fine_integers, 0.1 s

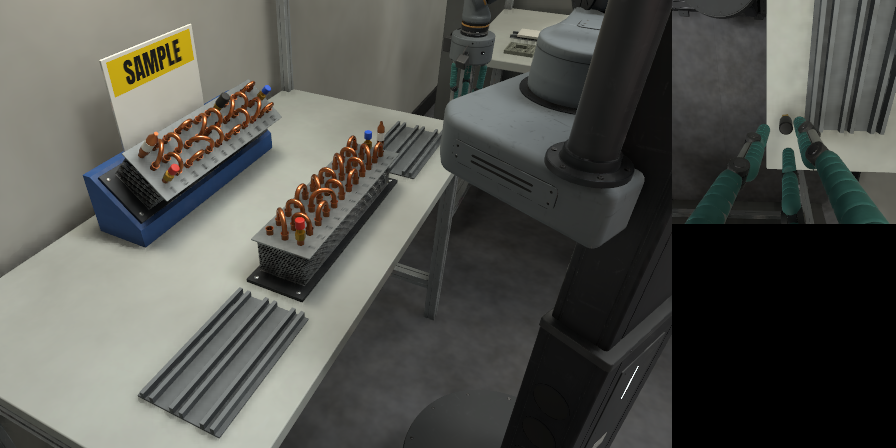R 520 -343 91, 0 0 -100, 35 94 0, 37. Base. Camera -292 692 678, 64 -49 -60, -61 -79 0
51998,-34287,9067,5505,30916,35,3676,0,0,0

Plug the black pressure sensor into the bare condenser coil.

52049,-34309,8771,5498,30915,26,3675,-16,-7,3
